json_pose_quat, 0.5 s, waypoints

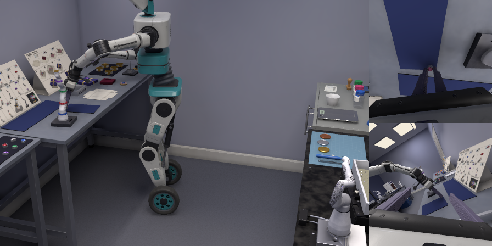R 484 24 199, 17 98 -7, 81 -18 -56, 128. L 549 292 34, 35 4 -94, -10 99 0, 18. Base. Camera -262 2906 1041, 3 -92 -39, -100 -4 0
{"right": {"position": [0.484, 0.024, 0.199], "rotation": [0.574, -0.672, -0.287, -0.369], "gripper": 0.128}, "left": {"position": [0.549, 0.292, 0.034], "rotation": [0.178, -0.050, 0.983, 0.009], "gripper": 0.018}, "base": [0.000, 0.000, 0.000]}

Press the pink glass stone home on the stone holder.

{"left": {"position": [0.537, 0.356, 0.213], "rotation": [0.171, -0.083, 0.982, 0.006], "gripper": 0.000}}
